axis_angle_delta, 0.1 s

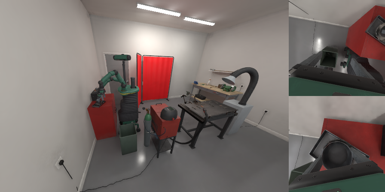R 606 143 87, 28 13 -95, 43 -90 0, 97. L 391 495 288, 0 0 -100, 0 -100 0, 110. Base. Camera 17 1813 850, -22 -90 -39, -97 23 2

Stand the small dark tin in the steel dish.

right position: 0.0 0.0 0.1; gripper: 8.7
left position: 0.0 0.0 0.0
base: 0.0 0.0 0.0
